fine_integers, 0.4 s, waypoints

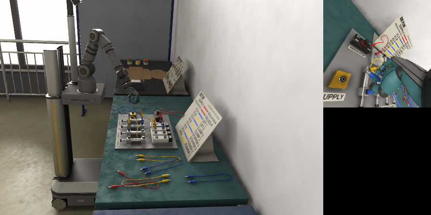R 402 -229 129, -11 -19 -98, 88 -48 0, 1, tips 16 29 90, 16 47 92, 6 38 52. Base. Camera 409 -1949 832, 10 92 -39, 99 -8 6
40228,-22908,12883,25984,15325,-2912,142,1552,2852,9034,1561,4673,9213,565,3835,5234,0,0,0

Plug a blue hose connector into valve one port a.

40522,-23881,13587,26095,13554,-4788,0,1652,3650,8637,1760,3772,8715,567,3838,5226,0,8,0
